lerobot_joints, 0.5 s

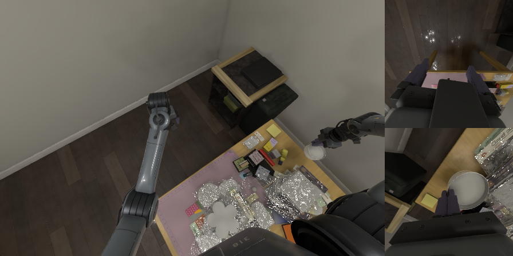R joints -42 94 -28 71 -21 21 26, 157 -743 198, 0 0 -100, -87 50 -1, 5. L joints 32 -15 -30 68 17 -103 16, 543 -33 307, 0 0 -100, 0 -100 0, 94. Torso joints 715. Base. Camera 213 -23 994, 35 -16 -92, -40 -91 0
{"right_j1.pos": -42.4, "right_j2.pos": 93.9, "right_j3.pos": -28.0, "right_j4.pos": 71.0, "right_j5.pos": -20.7, "right_j6.pos": 20.5, "right_j7.pos": 26.0, "right_grip.pos": 6, "left_j1.pos": 31.8, "left_j2.pos": -15.2, "left_j3.pos": -29.7, "left_j4.pos": 67.7, "left_j5.pos": 17.4, "left_j6.pos": -103.0, "left_j7.pos": 15.8, "left_grip.pos": 100, "t1.pos": 715.2, "forward.pos": 0.0, "left.pos": 0.0, "turn_left.pos": 0.0}

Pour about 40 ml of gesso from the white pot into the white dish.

{"right_j1.pos": -42.4, "right_j2.pos": 94.0, "right_j3.pos": -28.3, "right_j4.pos": 71.1, "right_j5.pos": -20.6, "right_j6.pos": 20.6, "right_j7.pos": 26.1, "right_grip.pos": 0, "left_j1.pos": 31.6, "left_j2.pos": -15.1, "left_j3.pos": -29.8, "left_j4.pos": 68.0, "left_j5.pos": 17.4, "left_j6.pos": -103.1, "left_j7.pos": 15.8, "left_grip.pos": 100, "t1.pos": 715.2, "forward.pos": -32.9, "left.pos": 15.3, "turn_left.pos": 0.1}
